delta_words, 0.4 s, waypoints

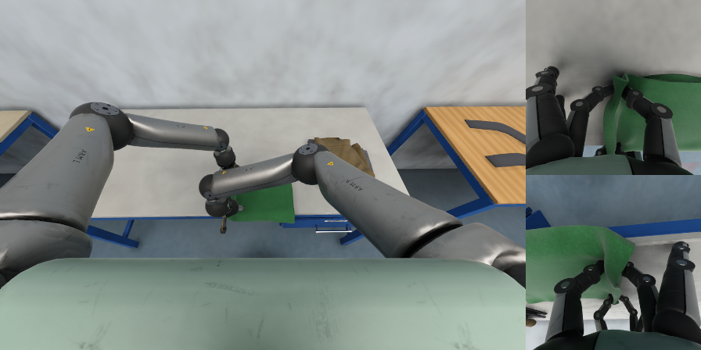R -136 742 284, 2 95 32, -100 2 1, 3, tips 0 -19 144, 23 87 141, 0 2 146, -23 89 140. L -137 742 428, 2 99 10, 100 -2 -1, 4, tips 0 18 144, 23 -82 143, 0 -4 146, -23 -85 142. Base. Head 0 58. Camera 1563, 0 85 53, 100 0 0

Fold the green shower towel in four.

R right 4 up 12 tipaway 0 close 3t500529485i500499500m500462469r500498501 L right 4 up 12 tipaway 0 close 4t500473486i500504502m500539468r500504502 B500501500
